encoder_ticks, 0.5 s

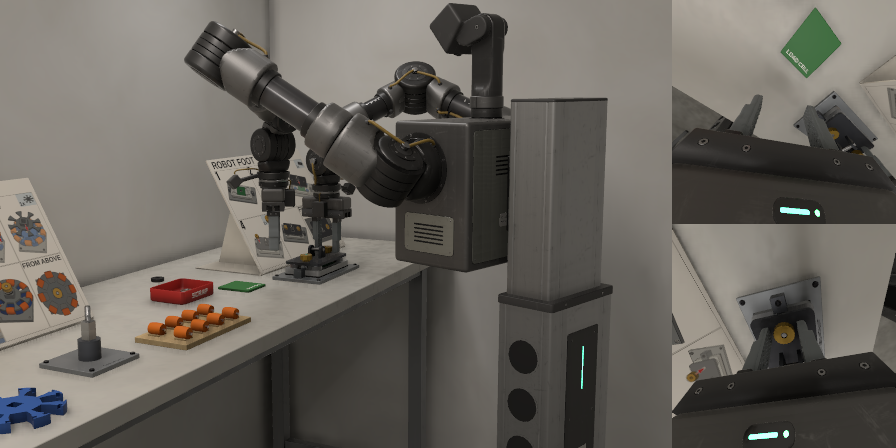R joints 115 -3 -120 90 -59 25 75, 516 -6 56, 0 0 -100, -95 -32 0, 37. L joints 130 29 -126 126 -59 20 -131, 436 223 107, 0 0 -100, 74 -67 0, 58. Torso joints 649. Base. Camera -976 1394 430, 71 -68 -15, -69 -72 -1
3358,2010,686,3072,1380,2334,2898,37,3529,2380,614,3482,1381,2273,563,58,649,0,0,2048

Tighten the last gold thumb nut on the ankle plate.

3413,1982,592,3093,1504,2372,2250,37,3529,2379,614,3482,1381,2273,563,58,649,0,0,2048
